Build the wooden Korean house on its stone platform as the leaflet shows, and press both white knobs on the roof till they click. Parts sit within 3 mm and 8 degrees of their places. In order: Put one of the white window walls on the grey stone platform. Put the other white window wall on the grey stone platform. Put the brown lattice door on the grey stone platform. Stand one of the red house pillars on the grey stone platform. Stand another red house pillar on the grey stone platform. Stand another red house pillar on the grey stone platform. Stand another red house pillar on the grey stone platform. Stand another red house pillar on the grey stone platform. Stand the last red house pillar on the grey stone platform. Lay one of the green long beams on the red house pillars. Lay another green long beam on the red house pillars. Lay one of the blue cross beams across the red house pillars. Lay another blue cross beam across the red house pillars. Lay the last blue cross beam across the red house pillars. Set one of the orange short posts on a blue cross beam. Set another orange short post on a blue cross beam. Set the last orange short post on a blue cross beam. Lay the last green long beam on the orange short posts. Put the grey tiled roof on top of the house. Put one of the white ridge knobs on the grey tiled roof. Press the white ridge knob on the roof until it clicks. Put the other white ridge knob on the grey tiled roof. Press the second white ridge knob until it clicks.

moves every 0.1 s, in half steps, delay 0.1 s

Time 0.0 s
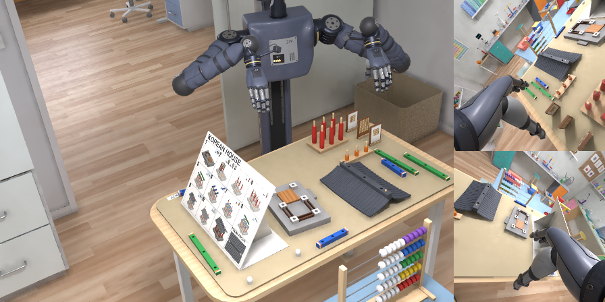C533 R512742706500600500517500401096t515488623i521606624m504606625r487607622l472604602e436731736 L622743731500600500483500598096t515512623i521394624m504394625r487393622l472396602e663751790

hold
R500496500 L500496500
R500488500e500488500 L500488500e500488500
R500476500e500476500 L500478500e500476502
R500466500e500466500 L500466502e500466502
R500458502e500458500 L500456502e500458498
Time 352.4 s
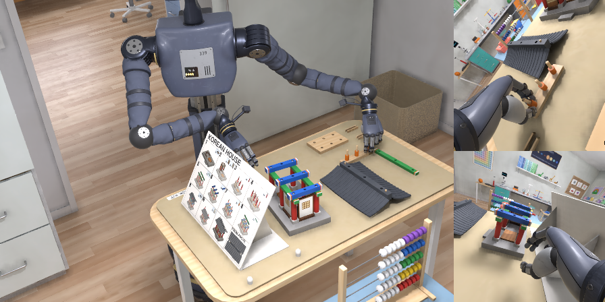C533 R498783667540588475519466408031t515524624i524570626m506570626r490540566l479539560e401746668 L614803707499600500500500600010t515467624i524441625m506441625r490459561l478460555e552748774

L498482500
L500482500
L500484500
L500488500t502496499i499504499m500501500
L500492500
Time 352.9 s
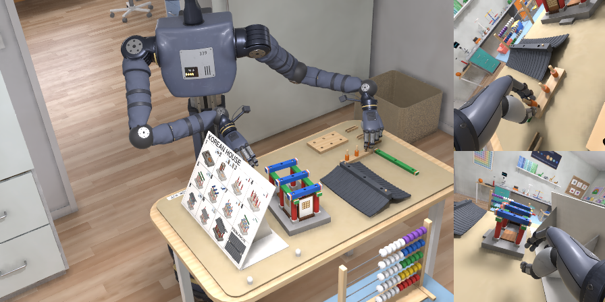C533 R498783667540588475519466408031t515524624i524570626m506570626r490540566l479539560e401746668 L614798707500600500500500600010t515466624i524441625m506441625r490459561l478460555e553747775

hold
hold
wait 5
Lt501496499
L500490500i499505499
L500468498500504500500r500500499
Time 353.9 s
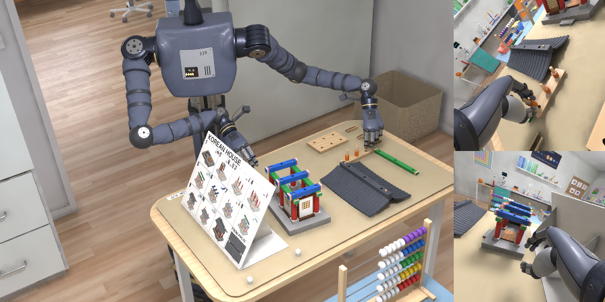C533 R498783667540588475519466408031t515524624i524570626m506570626r490540566l479539560e401746668 L614797707499600500500500600009t515466624i524441625m506442625r490459561l478460555e553746775

L496442494500508500500
L491424487500512500500t501495499l500500499
L484420473500518500500
L473426460500524500500m500501499
L464438448500528500500
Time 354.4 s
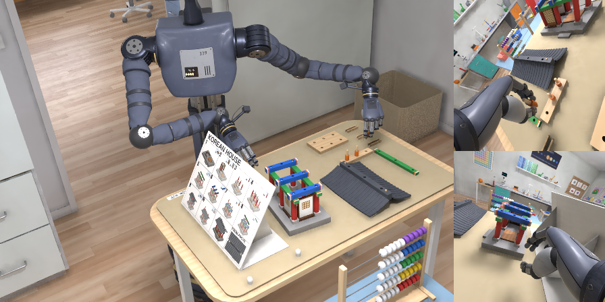C533 R498783667540588475519465408031t515524624i524570626m506570626r490540566l479539560e401746668 L612782704500600500509500600009t515466624i524441626m506442625r490459560l478460554e557741777

L460450441500528500500
L456458437500526502500
L453464433500522502500
L451468429500522500500
L451474427500522500500
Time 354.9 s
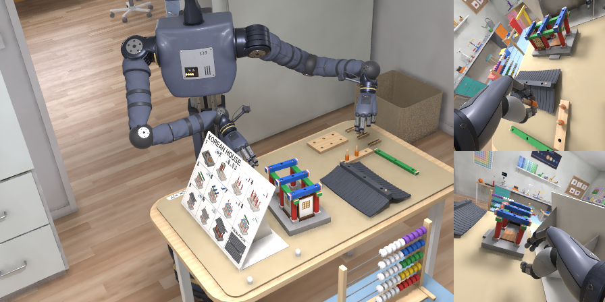C533 R498783667540588475519466408031t515524624i524570626m506570626r490540566l479539560e401746668 L601769688500600500532500595009t515466624i524441626m506443624r490459560l478460554e566737770

L451476425500522500500
L451476427498524500500
L453476427498526502500
L453476427500526502500
L451478427500524500500
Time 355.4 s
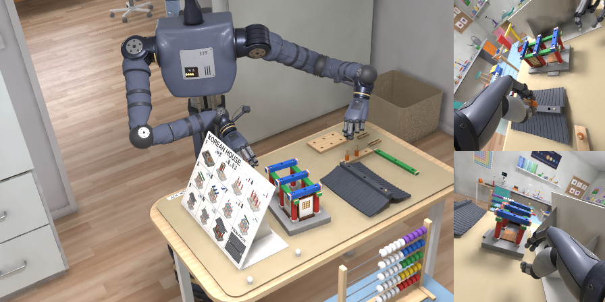C533 R498783667540588475519465408031t515524624i524570626m506570626r490540566l479539560e401746668 L587761666500600501555500584009t515466624i524441626m506443624r490459560l478460554e579731754

L449480429498524500500e536460439
L447482427498526500500
L447482425498526502500
L449484429498524502500t502495498i499505498r499499499
L454488439498522500500
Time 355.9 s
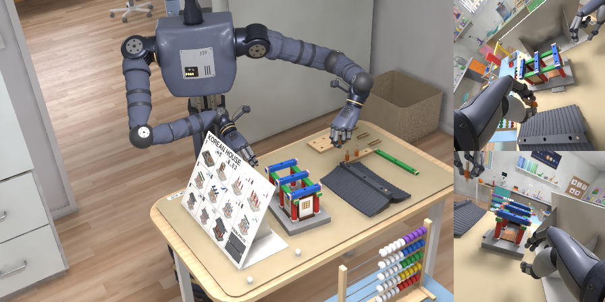C533 R498783667540588475519465408031t515524624i524570626m506570626r490540566l479539560e401746668 L574757648500600501572499570009t515466624i524441626m506443624r490459560l478460554e587721739

L458490447498520500500
L458492447498518502500e487528429
L454494441498520502500e468560418
L447498433498522500500e462556408
L445500426498518500500
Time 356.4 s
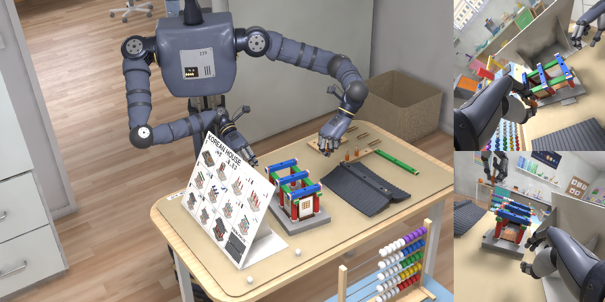C533 R498783667540588475519465408031t515524624i524570626m506570626r490540566l479539560e401746668 L562754633499600501584500555009t515466624i524441625m506443624r490458559l478460554e586721719

L443504426498516500500
L443506428498514500500
L443514434498514500500
L444526446500514500500
L453534461500510500500
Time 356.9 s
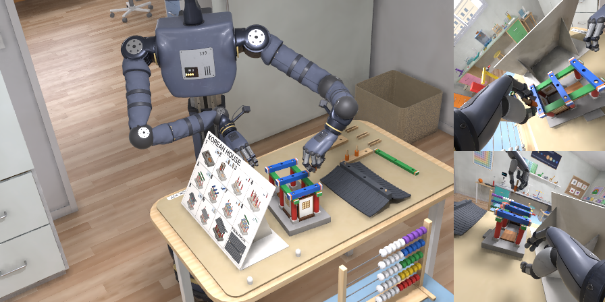C533 R498783667540588475519465408031t515524624i524570626m506570626r490540566l479539560e401746668 L547756613499600500591501541008t515466624i524441625m506443624r490458559l478460554e574728695

L471536480
L488530495
L498516502498500500500
hold
hold
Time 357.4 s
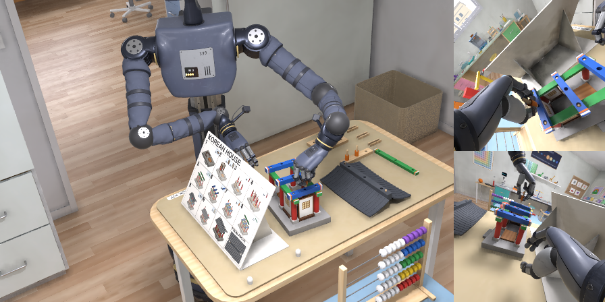C533 R498783667540588475519466408031t515524624i524570626m506570626r490540566l479539560e401746668 L541764608499600501593500537008t515466624i524441625m506443624r490458559l478460554e568731689

hold
L498498500
hold
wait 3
L500502500
L500504500498500502500
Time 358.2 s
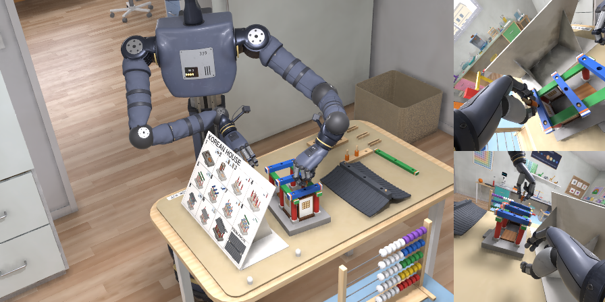C533 R498783667540588475519466408031t515524624i524570626m506570626r490540566l479539560e401746668 L540764608499600500593501537008t515466624i524441625m506443624r490458559l478460554e568731690

L500506500496500506500
L500508502496500506500
L500506502498500504500
L500502500500500504500
L498502500500500502500
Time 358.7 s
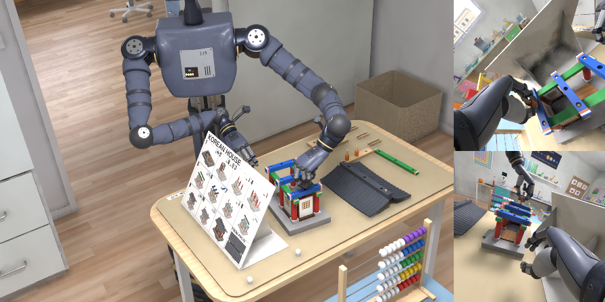C533 R498783667540588475519466408031t515524624i524570626m506570626r490540566l479539560e401746668 L540765608496600498593505537008t515466624i524441625m506443624r490458559l478460554e568733691

L498500500
hold
hold
L500500500
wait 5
L500502500
L498504500
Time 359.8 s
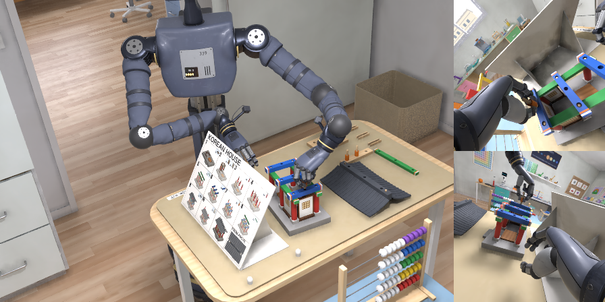C533 R498783667540588475519466408031t515524624i524570626m506570626r490540566l479539560e401746668 L540766608495600498593506537008t515466624i524441625m506443624r490458559l478460554e568733691

L498504500
L500504500
L500504502
L500504502
L500504500
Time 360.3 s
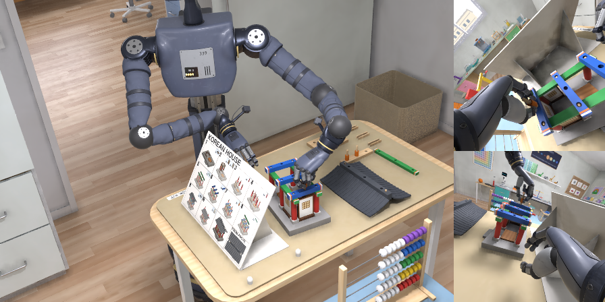C533 R498783667540588475519466408031t515524624i524570626m506570626r490540566l479539560e401746668 L540767608495600498593506537008t515466624i524441625m506443624r490458559l478460554e568733691

L500504500
L500504500
L500502500
hold
hold
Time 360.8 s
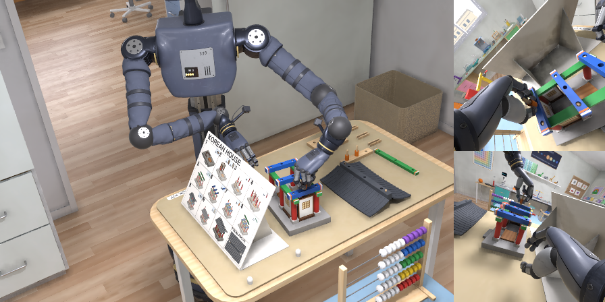C533 R498783667540588475519466408031t515524624i524570626m506570626r490540566l479539560e401746668 L540768608495600498593506537008t515466624i524441625m506443624r490458559l478460554e568734691

L498504500
L498510500
L500508500
hold
hold
hold
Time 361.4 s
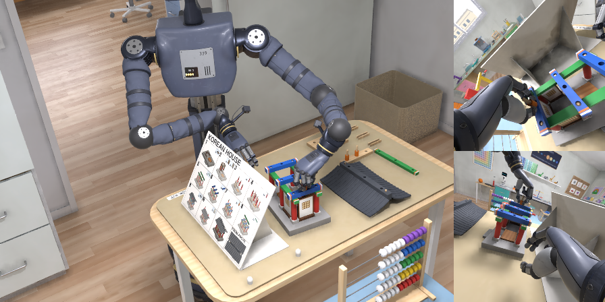C533 R498783667540588475519466408031t515524624i524570626m506570626r490540566l479539560e401746668 L540769607495600498593506537009t515466624i524441625m506443624r490458559l478460554e568734691

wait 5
Lt501498500i499503499
Lt500499500i500501500
Lt500501500i500499500m500498500
Lt500502500i500497500m500497500
Lt500504500i500496500m500495500
Lt500507500i500492500m500492501r500501501l500500501
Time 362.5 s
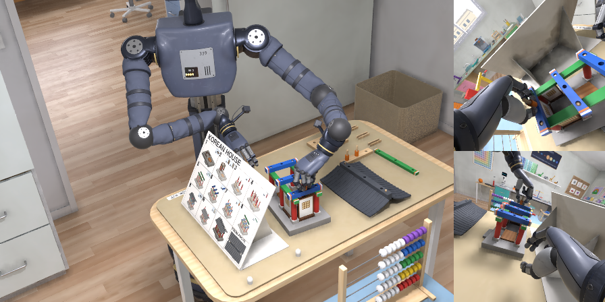C533 R498783667540588475519466408031t515524624i524570626m506570626r490540566l479539560e401746668 L540769607495600498593506537012t515468624i524440626m506442624r490458559l478460554e568734691

Lm500493501r500502503l500500502
Lm500494501r501502504
hold
Lr500500502l501500502
Lr500499503l501501504
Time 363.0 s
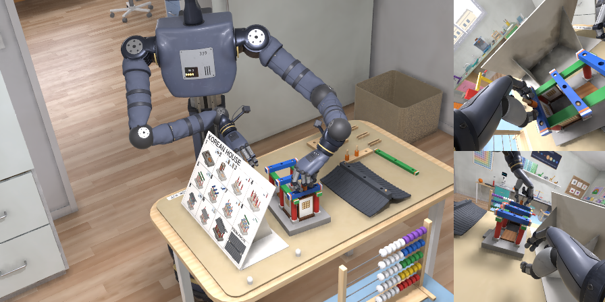C533 R498783667540588475519466408031t515524624i524570626m506570626r490540566l479539560e401746668 L540769607495600498593506537027t515474624i524432626m506432625r490460563l478460556e568734691

hold
Lr500500502l500500502
Ll500500501
hold
L500496500
L500486500
L500474500
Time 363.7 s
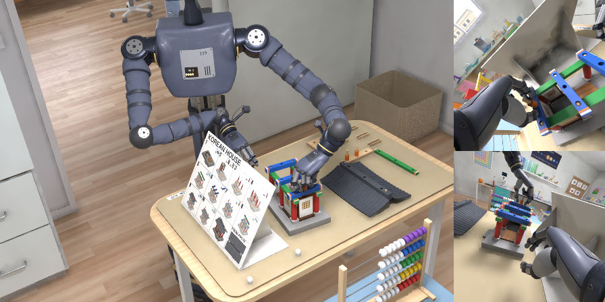C533 R498783667540588475519466408031t515524624i524570626m506570626r490540566l479539560e401746668 L540769607495600498593506537027t515475624i524432626m506432625r490460566l479461560e568734691

L500466500
L500462500
L500460500
L500464500
L500474500
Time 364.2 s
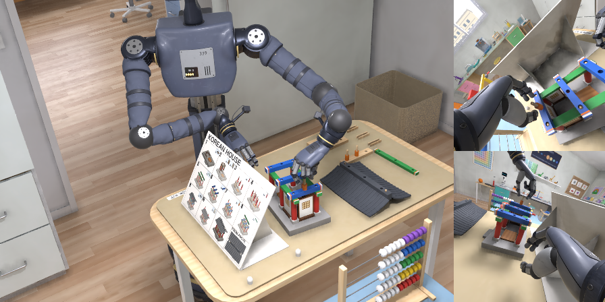C533 R498783667540588475519466408031t515524624i524570626m506570626r490540566l479539560e401746668 L540760607495600498593506537027t515475624i524432626m506432625r490460566l479461560e569731690

L500484500
L500492500
hold
hold
hold
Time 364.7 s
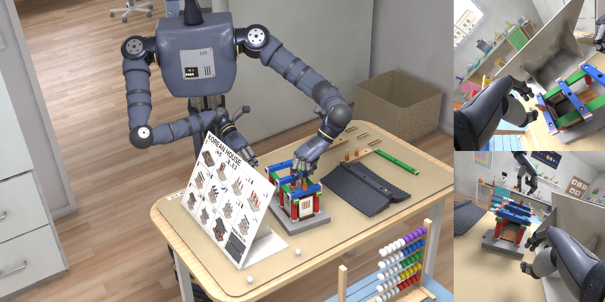C533 R498783667540588475519466408031t515524624i524570626m506570626r490540566l479539560e401746668 L540756607495600498593506537027t515475624i524432626m506432625r490460566l479461560e569730689

L513496515500496500500t500501500i500499500m500499500
L526494530500492498500
L537492548502488498500
L544492559502484498500
L546494563502484498500
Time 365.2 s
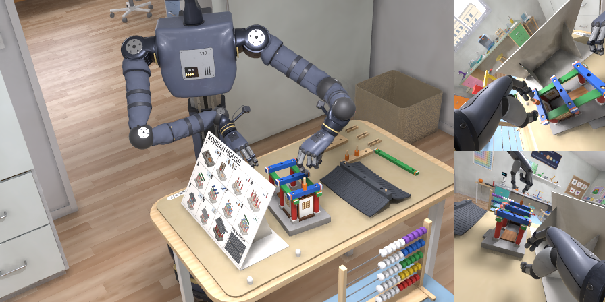C533 R498783667540588475519466408031t515524624i524570626m506570626r490540566l479539560e401746668 L546755615496600498590504543029t515475624i524431626m506431625r490460566l479461560e574729696

L544496561504484498500
L546498559504484496500
L546498559502482496500e537460580
L544500561502480498500
L542500561502480500500e521470581
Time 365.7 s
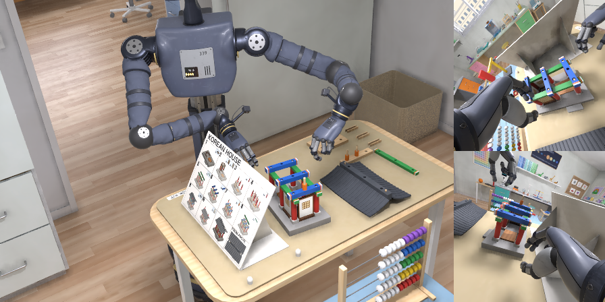C533 R498783667540588475519466408031t515524624i524570626m506570626r490540566l479539560e401746668 L559754631499600499582501557029t515475624i524431626m506431625r490460566l479461560e585723717

L540504561502478500500e505504576
L540508563502476500500e491526575
L542514563502476500500e481536573
L544516563502478500500
L544518561502478500500
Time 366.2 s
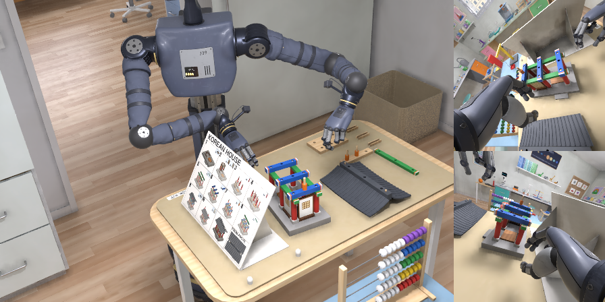C533 R498783667540588475519466408031t515524624i524570626m506570626r490540566l479539560e400745668 L572756650499600500566501575029t515475624i524431626m506431625r490460566l479461560e584726742

L542518561502476500500
L540522561502476498500
L540524561502476498500
L538524564502476500500
L538526564502476500500
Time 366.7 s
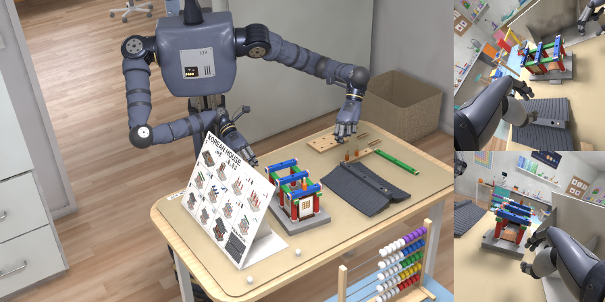C533 R498783667540588475519466408031t515524624i524570626m506570626r490540566l479539560e401746668 L582761665500600500550500587029t515475624i524431626m506431625r490460566l479461560e576734755

L538526564502476500500
L536526564500476500500
L536528562500476500500
L536530560502476500500
L534534560502474500500
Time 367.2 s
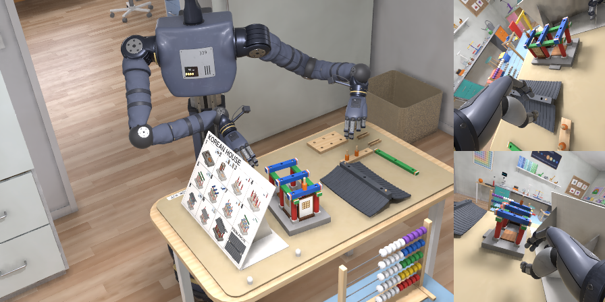C533 R498783667540588475519466408031t515524624i524570626m506570626r490540566l479539560e401746668 L593769683499600500527500596029t515475624i524431626m506431625r490460566l479461560e563740770

L532538558500474498500
L530544552500478498500
L529550548502482500500
L525558542502484500500
L519564537500484500500
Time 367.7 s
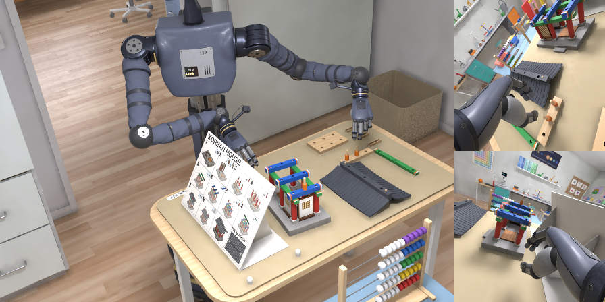C533 R498783667540588475519466408031t515524624i524570626m506570626r490540566l479539560e401746668 L601780696499600500508500600029t515475624i524431626m506431625r490460566l479461560e554744777

L512570525500486500500
L507570514500490500500
L502554502
L500538498
L500530498
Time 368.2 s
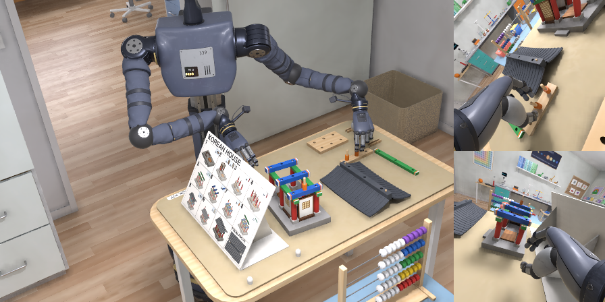C533 R498783667540588475519466408031t515524624i524570626m506570626r490540566l479539560e401746668 L603797701499600500499500600029t515475624i524431626m506431625r490460566l479461560e548748777

L498530498
L498524498
L500516500
L500508500
hold
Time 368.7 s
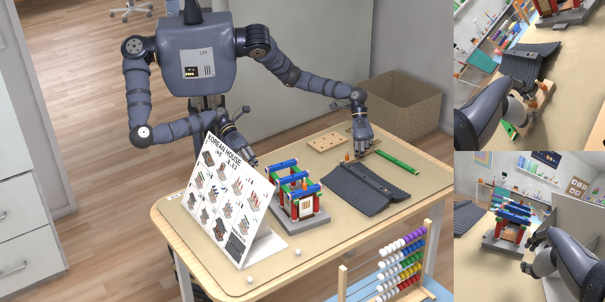C533 R498783667540588475519466408031t515524624i524570626m506570626r490540566l479539560e401746668 L603803700499600500500500600029t515475624i524431626m506431625r490460566l479461560e546750775

hold
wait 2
Lt500496500i500505500m500504500
Lt500488500i500512500m500511500
Li500512500m500511500
Lt500494500i500507499m500505500
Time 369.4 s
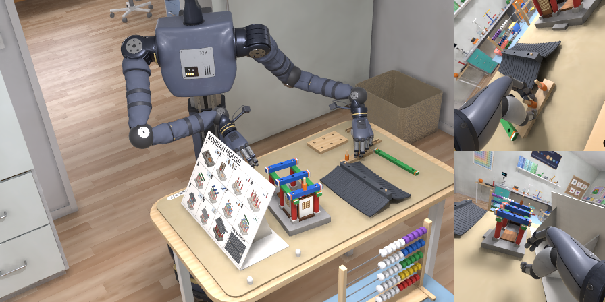C533 R498783667540588475519466408031t515524624i524570626m506570626r490540566l479539560e401746668 L603803700499600500500500600016t515469624i524438626m506438625r490460566l479461560e546750775

Lt500501500m500501500
Lt501497498i499503498m500501499r500500499l500500499
Lt501494498i499504499r500500497l500500497
Ll501500497
Lt501495499r500500497
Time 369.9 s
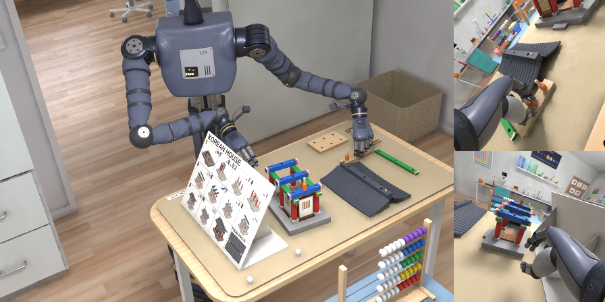C533 R498783667540588475519466408031t515524624i524570626m506570626r490540566l479539560e401746668 L603803700499600500499500600009t515466624i524441625m506442624r490460564l478461558e546750775

Lt501496499r500500497l501499498
Ll500500498
Lr500499498l500500498
hold
L500496500
L500492500r500499499l500499499
